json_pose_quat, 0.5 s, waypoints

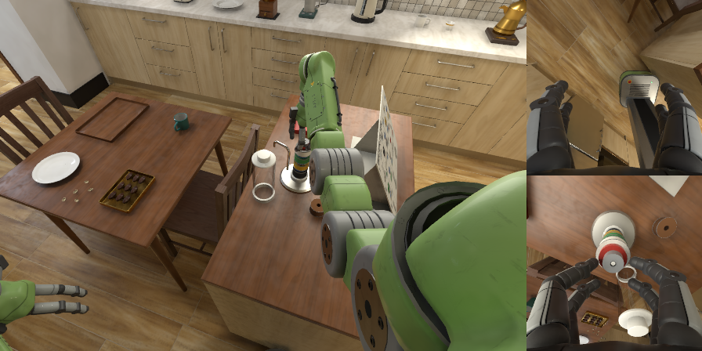R 614 -449 203, 2 7 -100, -96 28 0, 43, tips 18 -29 146, 18 30 146, -18 29 146, -18 -30 146. L 416 307 201, 0 0 -100, 0 -100 0, 126, tips 18 74 147, 18 -74 147, -18 -74 147, -18 74 147. Base. Head -28 50. Camera 102 -37 796, 57 -30 -77, -47 -88 0
{"right": {"position": [0.614, -0.449, 0.203], "rotation": [0.029, -0.599, 0.800, 0.022], "gripper": 0.043, "thumb": [0.018, -0.029, 0.146], "index": [0.018, 0.030, 0.146], "middle": [-0.018, 0.029, 0.146], "ring": [-0.018, -0.030, 0.146]}, "left": {"position": [0.416, 0.307, 0.201], "rotation": [0.001, -1.000, 0.000, 0.000], "gripper": 0.126, "thumb": [0.018, 0.074, 0.147], "index": [0.018, -0.074, 0.147], "middle": [-0.018, -0.074, 0.147], "ring": [-0.018, 0.074, 0.147]}, "base": [0.000, 0.000, 0.000], "head": [-0.489, 0.871]}

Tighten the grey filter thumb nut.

{"right": {"position": [0.596, -0.455, 0.202], "rotation": [0.013, -0.933, 0.359, 0.034], "thumb": [0.019, -0.030, 0.146], "ring": [-0.018, -0.029, 0.146]}, "head": [-0.487, 0.871]}
